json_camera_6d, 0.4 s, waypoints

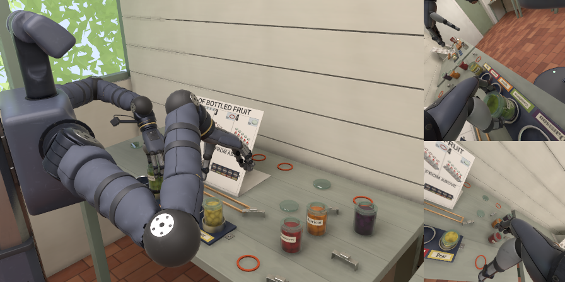R 30 73 980, 6 92 40, 87 -24 42, 96, tips 15 -12 123, 21 106 124, 4 106 125, -13 107 122, -28 104 102. L -191 99 1307, 5 92 40, -48 -32 81, 50, tips 14 -13 124, 24 -77 125, 7 -79 125, -10 -43 56, -22 -41 51. Base. Camera 700, -6 -92 -40
{"right": {"position": [0.030, 0.073, 0.980], "rotation": [-0.483, -0.323, 0.814, 0.874, -0.237, 0.425], "gripper": 0.096, "thumb": [0.015, -0.012, 0.123], "index": [0.021, 0.106, 0.124], "middle": [0.004, 0.106, 0.125], "ring": [-0.013, 0.107, 0.122], "little": [-0.028, 0.104, 0.102]}, "left": {"position": [-0.191, 0.099, 1.307], "rotation": [-0.875, 0.235, -0.424, -0.482, -0.325, 0.814], "gripper": 0.050, "thumb": [0.014, -0.013, 0.124], "index": [0.024, -0.077, 0.125], "middle": [0.007, -0.079, 0.125], "ring": [-0.010, -0.043, 0.056], "little": [-0.022, -0.041, 0.051]}, "base": [0.000, 0.000, 0.000]}

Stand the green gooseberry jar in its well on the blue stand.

{"right": {"position": [0.030, 0.073, 0.980], "rotation": [-0.483, -0.323, 0.814, 0.874, -0.238, 0.424], "gripper": 0.096, "thumb": [0.015, -0.012, 0.123], "index": [0.021, 0.106, 0.124], "middle": [0.004, 0.106, 0.125], "ring": [-0.013, 0.107, 0.122], "little": [-0.028, 0.104, 0.102]}, "left": {"position": [-0.190, 0.121, 1.317], "rotation": [-0.874, 0.236, -0.424, -0.482, -0.324, 0.814], "gripper": 0.036, "thumb": [0.016, -0.030, 0.122], "index": [0.023, -0.068, 0.124], "middle": [0.006, -0.070, 0.123], "ring": [-0.010, -0.043, 0.056], "little": [-0.021, -0.041, 0.051]}, "base": [0.000, 0.000, 0.000]}
